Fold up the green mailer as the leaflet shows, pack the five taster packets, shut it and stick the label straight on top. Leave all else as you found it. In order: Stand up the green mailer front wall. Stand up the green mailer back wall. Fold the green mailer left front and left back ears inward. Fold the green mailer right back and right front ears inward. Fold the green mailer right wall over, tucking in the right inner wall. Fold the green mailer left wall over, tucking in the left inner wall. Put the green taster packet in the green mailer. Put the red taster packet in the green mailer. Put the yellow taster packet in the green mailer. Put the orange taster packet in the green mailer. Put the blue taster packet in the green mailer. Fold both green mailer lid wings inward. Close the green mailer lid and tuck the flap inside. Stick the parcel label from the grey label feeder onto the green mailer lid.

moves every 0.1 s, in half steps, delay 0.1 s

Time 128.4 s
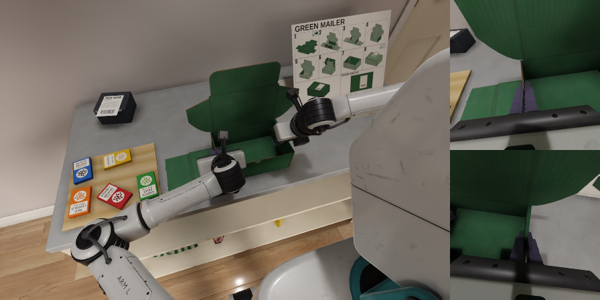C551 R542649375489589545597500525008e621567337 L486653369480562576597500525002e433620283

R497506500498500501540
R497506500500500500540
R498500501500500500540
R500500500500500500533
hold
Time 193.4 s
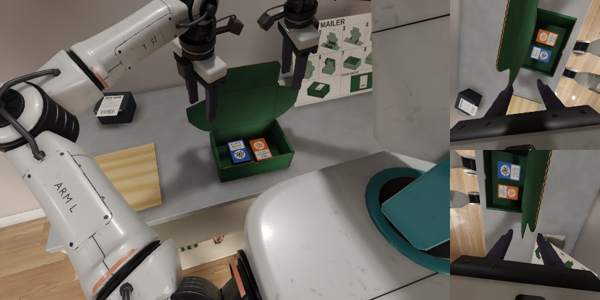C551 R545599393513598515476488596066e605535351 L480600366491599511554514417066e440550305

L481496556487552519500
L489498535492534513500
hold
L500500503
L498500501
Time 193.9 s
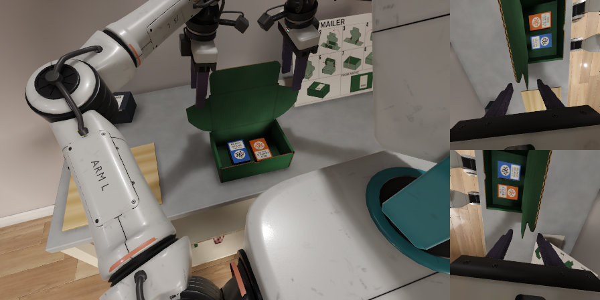C551 R545599393513598515476488596066e605535351 L477599376482598506524511404066e448549310

hold
hold
R497506500489500498500 L503506500490502497500e516492508
R497516500479500495500 L503516500481502494500e530494518
R498530501482500496500 L501528504482500496500e527504517
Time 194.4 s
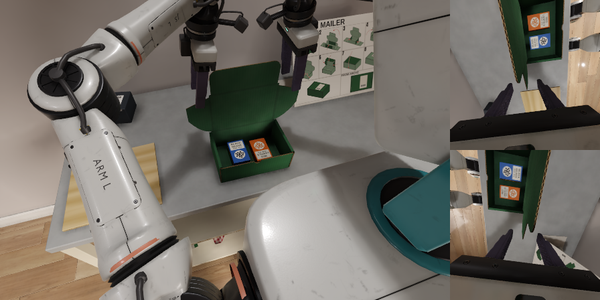C551 R545601392514599507476496597066e601537352 L477601376484599500524504403066e451548312

R501538502490500497500 L498538501489500498500
R503542500496500498500 L499542498
R503540500 L498542497
R503526500 L497528500
R500508500
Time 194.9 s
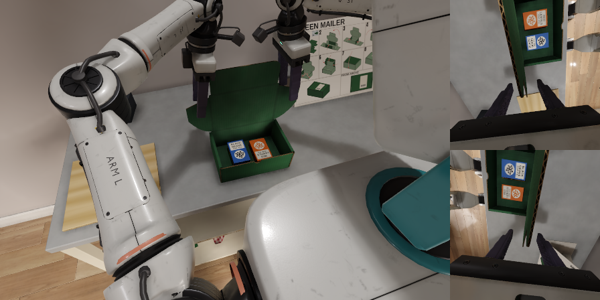C551 R545611393516599502476502597066e600542354 L477611376485599495524499403066e451552314

hold
hold
R500500500500500500497 L500500500500500500497
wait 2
R500500500500500500497 L500500500500500500497
R500500500500500500497 L500500500500500500497
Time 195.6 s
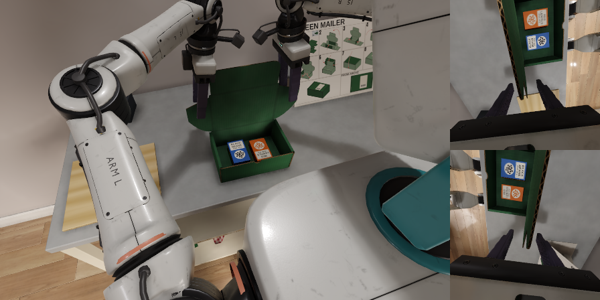C551 R545611393516599502476502597061e600542354 L477611376485599495524499403062e451552314

R500500500500500500497 L500500500500500500497
R500500500500500500497 L500500500499500498497
R500500500500500500497 L500500500499500498497
R500500500500500500497 L500500500500500500497
R500500500500500500497 L500500500501500502497
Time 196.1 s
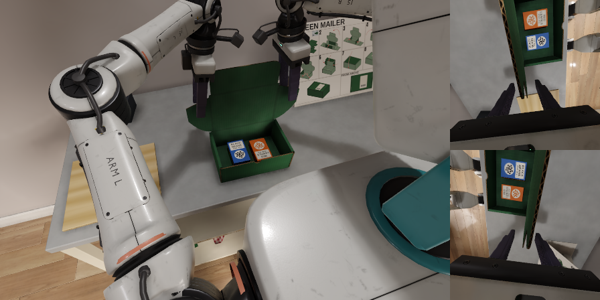C551 R545611393516599502476502597054e600542354 L477611376486599495524498403054e451552314

R500500500500500500497 L500500500500500500497
R500500500500500500497 L500500500500500500497
R500500500500500500497 L500500500500500500497
R500500500500500500497 L500500500500500500497
R500500500500500500497 L500500500500500500497
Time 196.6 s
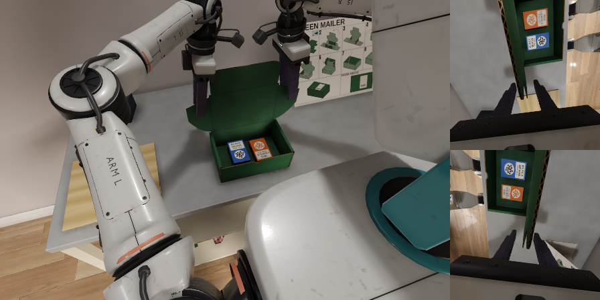C551 R545611393516599502476502597046e600542354 L477611376485599495524499403047e451552314

R500500500500500500497 L500500500500500500497
R500500500500500500497 L500500500500500500497
R500500500500500500497 L500500500500500500497
R500500500500500500497 L500500500500500500497
R500500500500500500497 L500500500500500500497
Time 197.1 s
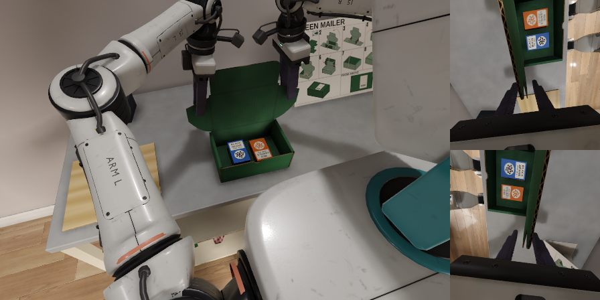C551 R545611393516599502476502597039e600542354 L477611376485599495524499403039e451552314

R500500500500500500497 L500500500500500500497
R500500500500500500497 L500500500500500500497
R500500500500500500497 L500500500500500500497
R500500500500500500497 L500500500500500500497
R500500500500500500497 L500500500500500500497
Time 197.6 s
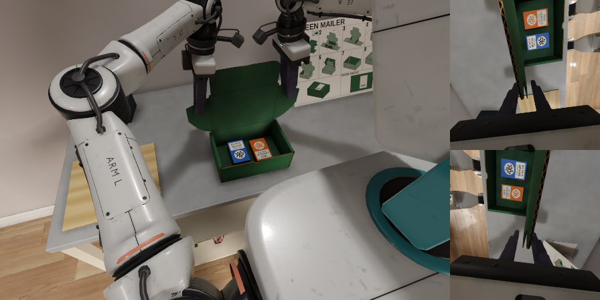C551 R545611393516599502476502597031e600542354 L477611376485599495524499403032e451552314

R500500500500500500497 L500500500500500500497
R500500500500500500497 L500500500500500500497
R500500500500500500497 L500500500500500500497
R500500500500500500497 L500500500500500500497
R500500500500500500497 L500500500500500500497
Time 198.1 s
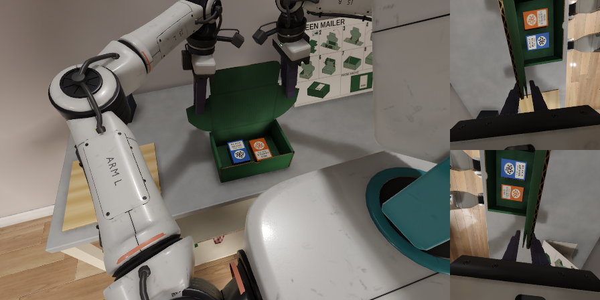C551 R545611393516599502476502597024e600542354 L477611376485599495524499403024e451552314

R500500500500500500497 L500500500500500500497
R500500500500500500497 L500500500500500500497
R500500500500500500497 L500500500500500500497
R500500500500500500497 L500500500500500500497
R500500500500500500497 L500500500500500500497
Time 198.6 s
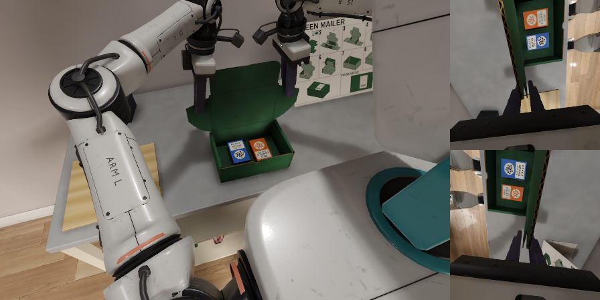C551 R545611393516599502476502597016e600542354 L477611376485599495524499403017e451552314

R500500500500500500497 L500500500500500500497
R500500500500500500497 L500500500500500500497
R500500500500500500497 L500500500500500500497
R500500500500500500497 L500500500500500500497
hold
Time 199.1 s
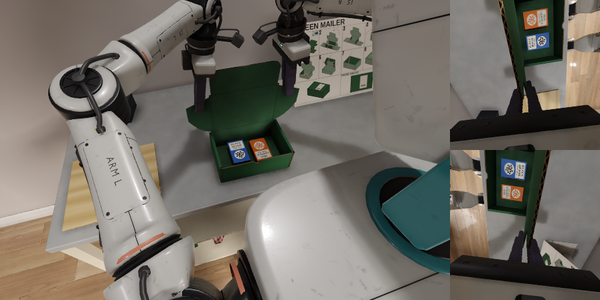C551 R545611393516599502476502597007e600542354 L477611376485599495524499403008e451552314

R500500500500500500497 L500500500500500500497
hold
R500500500500504500500 L500500500500496500497
R500500497500522500500 L502500496500476500500
R500500493500542500500 L504500495500456500500
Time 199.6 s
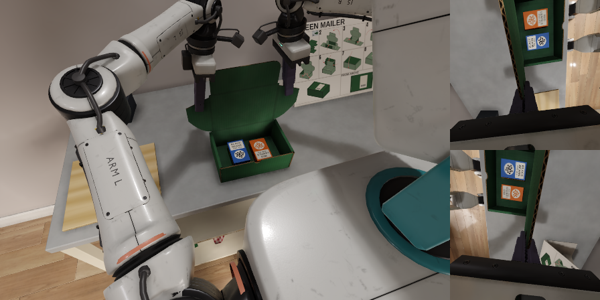C551 R545611393516599502479502598002e600542354 L477611376486599494527498404002e451552314

R499500491502552499500 L505500494501448502506
R496500491503554500500 L508500494501446502500
R495500489503556500500 L508500494503446500500
R493502490504556502500 L511500495504446502500
R491502491504554502500e501490494 L512500496506444501500
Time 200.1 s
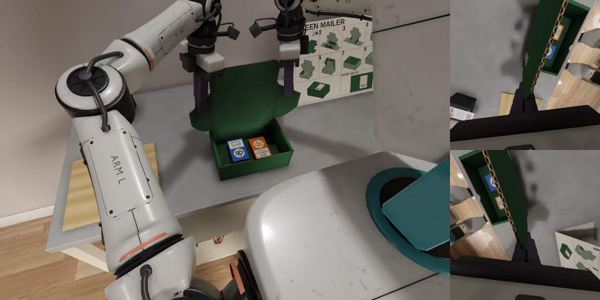C551 R545611390515599495529500596002e599542354 L479611374489599489570500428002e452552314

R490502493504554502500 L514502495504444499506
R487502492505554504500 L515502497504446499500
R487502492505554504500 L514502499507446500500
R487504492506554505500 L517502500506446498500
R484504492506554505500 L517502500508446497500
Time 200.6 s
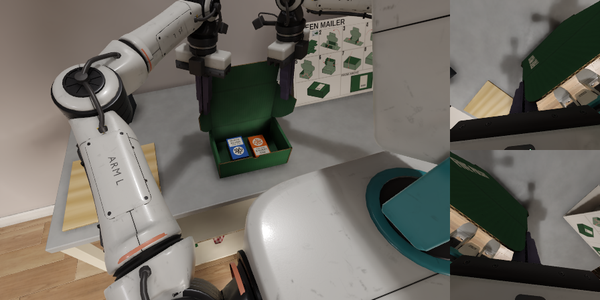C551 R542611387510599493572497569002e599539353 L482611372494599489596503473002e451552314

R484504494507554507500 L518504502509446499500
R484504494507554507500 L518504504509446496500
R482504496507554510500e511482492 L518504504509446496500e486490488
R483506497510550510500 L515504504512450496500
R489510498519530509500 L510510503520470500500
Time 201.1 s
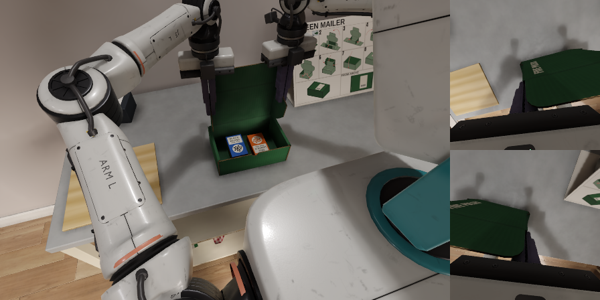C551 R538612386501600497597500524002e603535351 L487612373501600497597500524002e447551311

R497516500529508509500 L504514499528492505500
R500520497536498509500 L500520497536502509500
R502524499539498509500 L500524500540502511500
R501530502541498510500 L498528501540502511500
R502532503543498508500e513490491 L498532504543502511500
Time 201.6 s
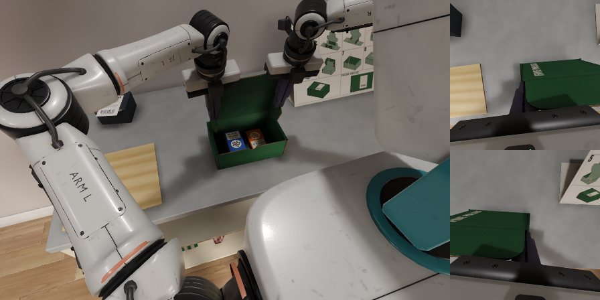C551 R537617385492596527598503517002e611527345 L488617373494596527595497531002e436550302

R501534504542498507500e509514509 L496534505541502512500
R499536508540498508500e504532522 L496536508541502512500
R498536511539498509500e494540529 L497536510538502512500
R498536514536498509500e486550532 L495536511537502510500
R496532515532500507500e482558533 L495532514533502508500
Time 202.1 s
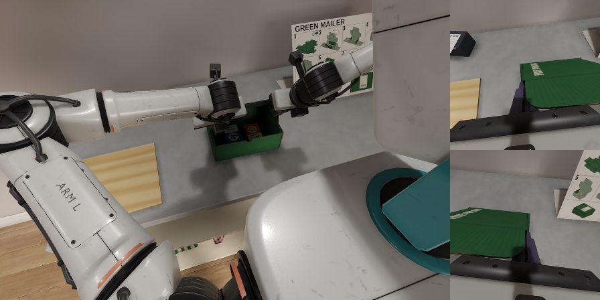C551 R537626387484577562598503521002e610535351 L487626374485576563596497527002e432555300

R497528512529500506500 L495528514527500507500
R497522512521500505500 L497522512519500506500
R497516510515500504500 L499516508512500503500
L499510506506500501500
hold
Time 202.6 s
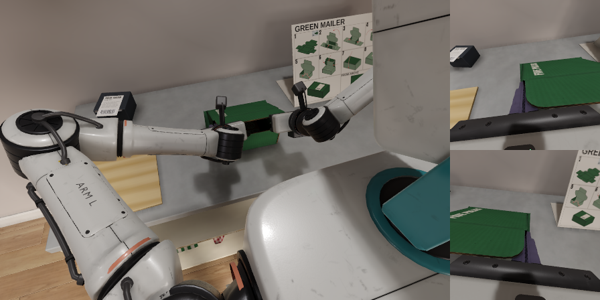C551 R536632389480560578597503522002e605545356 L486632377481560578597497526002e433563302

L501502502
hold
R500502503500500500540 L501502502498500501538
R500502503500500500540
R498502501500500500540
R498500501500500500540
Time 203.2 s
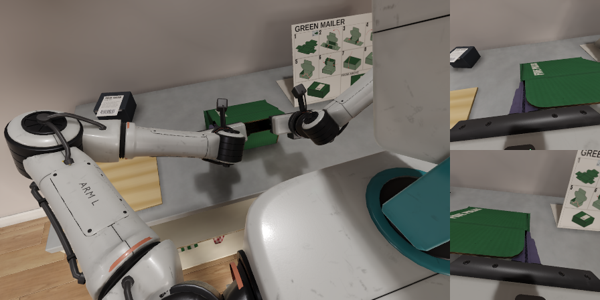C551 R536632389480560578597503522019e605545356 L486632377481560578597497526019e433563303

R500498500500500500531
hold
hold
hold
R502498496 L499496496
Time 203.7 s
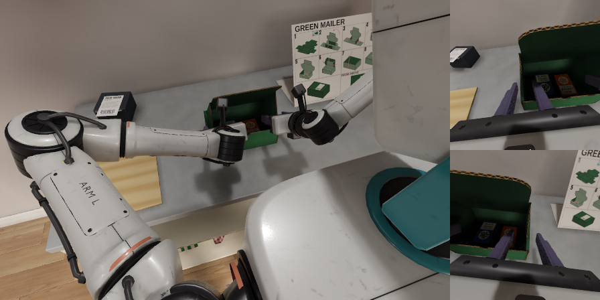C551 R536632389480560578597503522061e605545356 L486632377481560578597497526040e433563303

R507482475 L506480474
R516462457498498501500 L508464450499500496500
R540456464492492503500 L492460444492498479500e455476441
R562460487484486504500e646486466 L473466453484498460500e428478397
R573470516475480506500 L463474465478498449500
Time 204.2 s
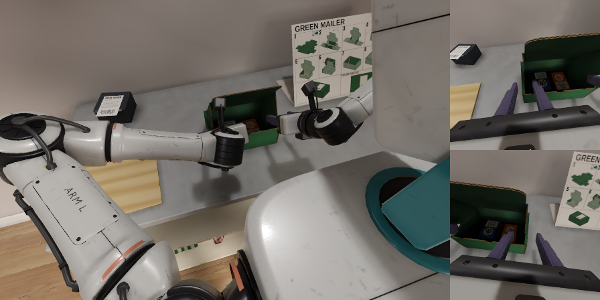C551 R543625382476563574596505526061e623540351 L485625367487565575596488527040e424558290

R571478537471478508500 L458480473476496443500
R537486565466482507500e606526448 L464480481476496439500
R498492593462488505500e526536498 L474476492474498437500
R474496605462492502500e473534534 L481474501476496439500
R470500598464492501500 L489474505476496443500
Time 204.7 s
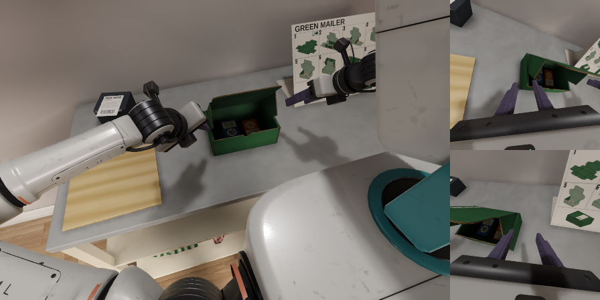C551 R552620400462580547591522536061e644547344 L476619362526577559575446537040e412562262

R456502583467494502500 L495474506477498445500
R441506572471496501500 L499472508478498442500
R423516551477496499500 L500472510477496440500
R405522526483496497500 L499468513476496439500
R395524512489498498500 L499464513476498439500
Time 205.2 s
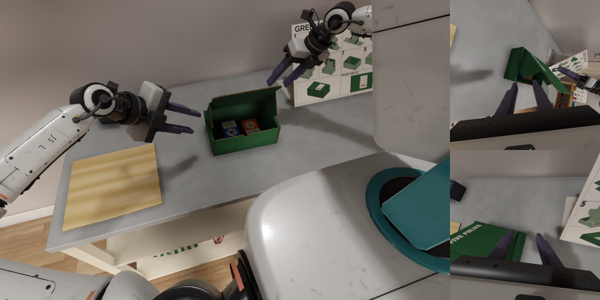C551 R536622419460589521589533533061e617554358 L475611364564563545537425554040e412568262

R390526505493500497500 L498460514476498439500
R400534501495502496500 L499460516476496439500
R412544494495500496500 L503460518476496436500
R430556489497500500500 L518466519480496445500
R447566484 L546476523486498463500e509516530
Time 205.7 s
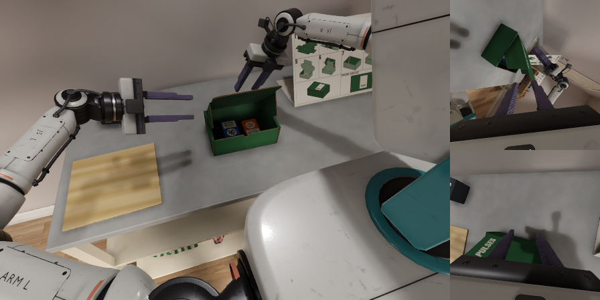C551 R510631420462591514589533531061e589564359 L474601369589526537491431572040e414577270

R468552486 L553486519492500481500
R486526491 L531494509497500492500
hold
hold
R501500502
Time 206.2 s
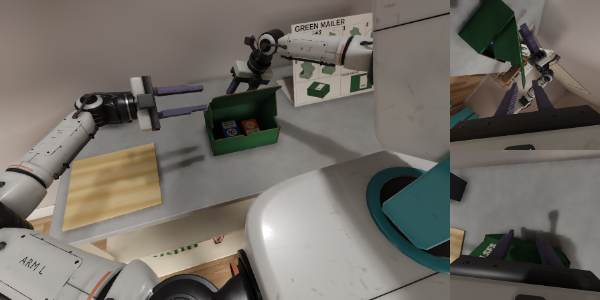C551 R504640417461591514589533530061e586567359 L482598372592516536482437575040e415578274

hold
hold
R500506490 L525502507
R503512483 L551502513
R505508489 L561502513503500500500
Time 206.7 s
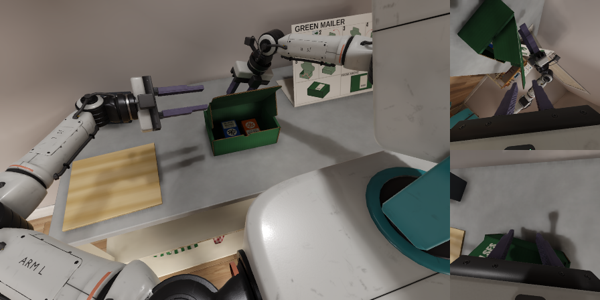C551 R504641416461591514589533530061e588567359 L486598373592516536482437575040e415578276

L554502513
L533502508
hold
R500500500
hold
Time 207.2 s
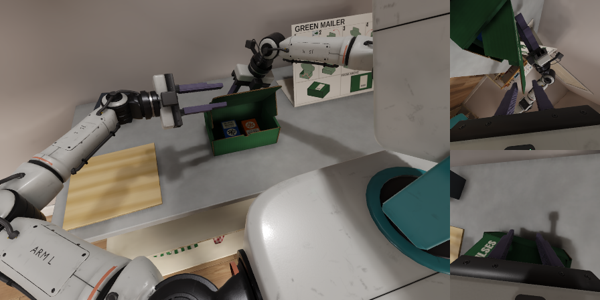C551 R504642415461591514589533530061e588567359 L496598375592516536482436575040e416579278

L500500500500500500497
L500500500500500500497
L500500500500500500497
L500500500500500500497
L500500500500500500497
L500500500500500500497
hold
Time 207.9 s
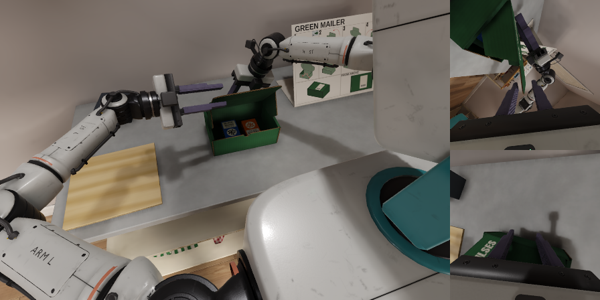C551 R504642415461591514589533530061e588567359 L496598375592516536482436575034e416579278

L500500500500500500497
hold
L500500500500500500497
hold
L500500500500500500497
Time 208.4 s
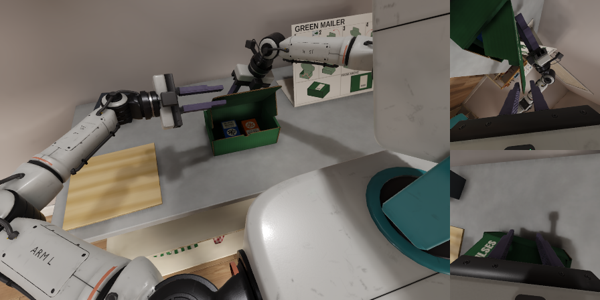C551 R504642415461591514589533530061e588567359 L496598375592516536482436575028e416579278

hold
L500500500500500500497
hold
L500500500500500500497
hold
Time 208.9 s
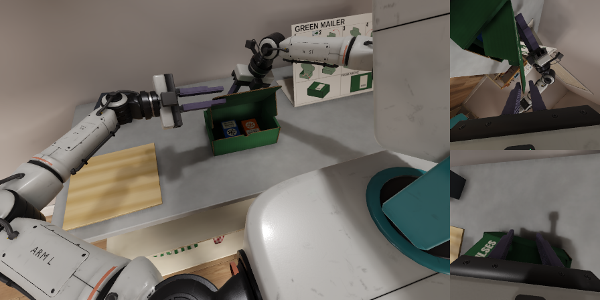C551 R504642415461591514589533530061e588567359 L496598375592516536482436575019e416579278

L500500500500500500497
hold
L500500500500500500497
hold
L500500500500500500497
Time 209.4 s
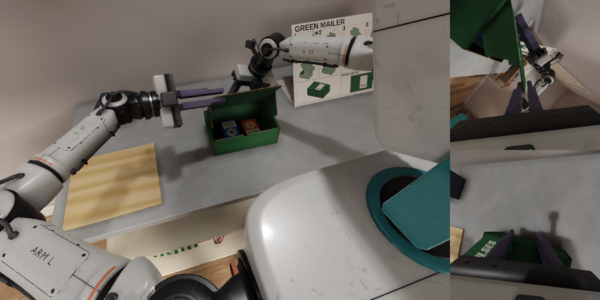C551 R504642415461591514589533530061e588567359 L496598375592516536482436575013e416579278

hold
L500500500500500500497
hold
L500500500500500500497
hold
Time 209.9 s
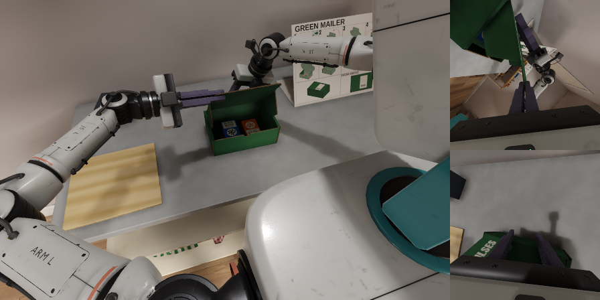C551 R504642415461591514589533530061e588567359 L496598375592516536482436575002e416579278

hold
L499500498503500500500
L501506494515500504500
L503512488533500508506
L504522482548500512500
L503528480561500516500
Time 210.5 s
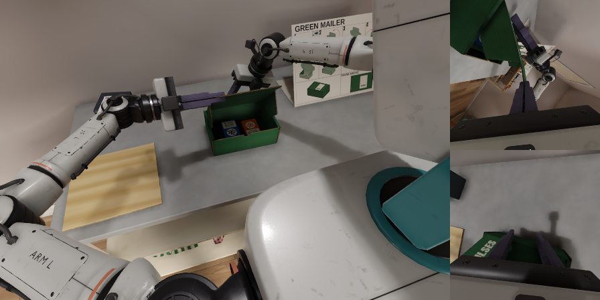C551 R504642415461591514589533530061e588567359 L496600373591513539485423562002e415583274

L504534482572500517500
L504536485577498518500e502550476
L503538490577498518500
L501540494577500518506
L498540501577500518500
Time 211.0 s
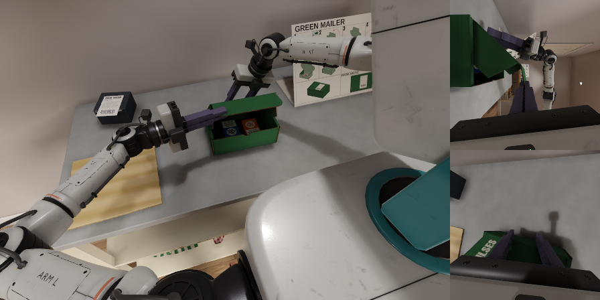C551 R504642415461591514589533530061e588567359 L497610369590500543500400501002e417597269

L499540506577498518500
L497536510572498517500
L497532512566498516500
L498526514559498514500
L498520514550498511500
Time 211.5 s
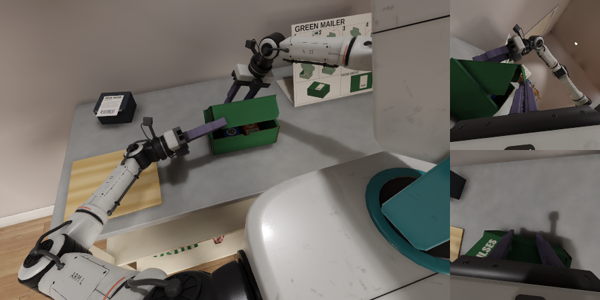C551 R504642415461591514589533530061e588567359 L496620371592487538515423438002e425612274

L500512510533498508500
hold
L503492493481498494500e485484486
L504482485451500486500
L504472482434500484500
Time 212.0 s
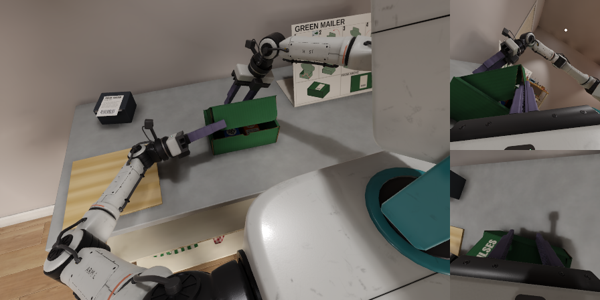C551 R504641415461591514589533530061e588567359 L496621371591486538516428433002e424611273

L504468482426500482500
L502468486428500483500
L503472490439502484500
L501484494466502490500
L500494497
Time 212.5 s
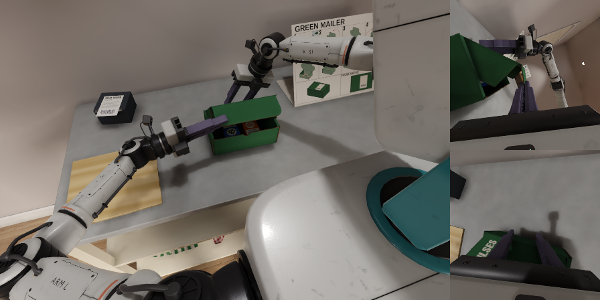C551 R504642415461591514589533530061e588567359 L497613368590498544503401488002e417599267

hold
hold
hold
L500500500500500500528
hold
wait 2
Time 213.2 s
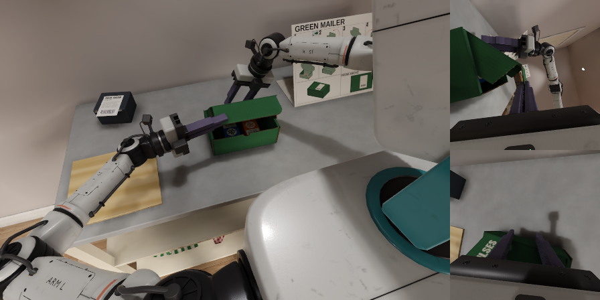C551 R504642415461591514589533530061e588567359 L497613368590498544503401490015e417599267

hold
hold
L494500499
L465498493497500500500
L437492488493502500500
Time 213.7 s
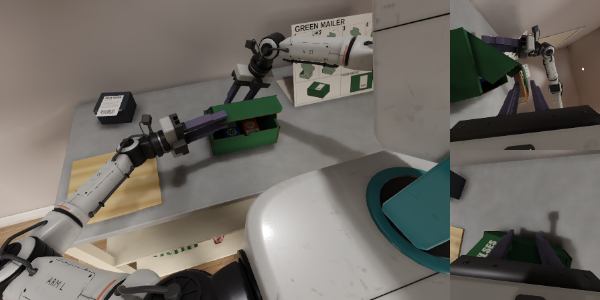C551 R504642415461591514589533530061e588567359 L494613367590498544502400491030e417598266

L446470500489508513500
L474450516486514525500
L506450523486520535500
L529462523488522541500
L552482521490524544500e525434586
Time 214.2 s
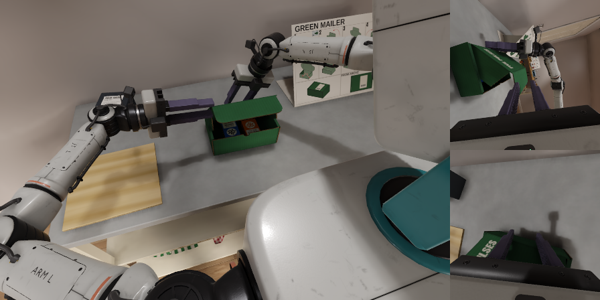C551 R504642415461591514589533530061e588567359 L490602370592525529526403500030e416584276

L572500517491526546500e538434594
L578506515491526546500
L576508517493524542500
L574516518497516530500
L568526515502508516500
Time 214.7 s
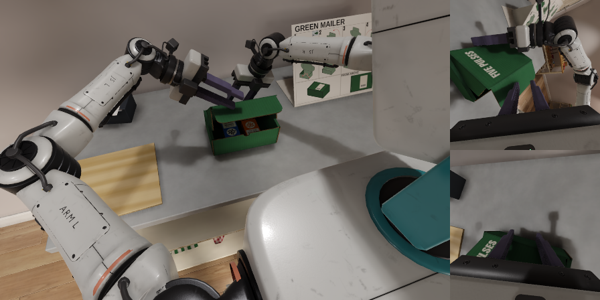C551 R504642415461591514589533530061e588567359 L510604375580560507560420497030e430569300

L540530504523502511500
L514532492545500512500
L502532489557500513500
L500530493557500513500
L498528497557500513500
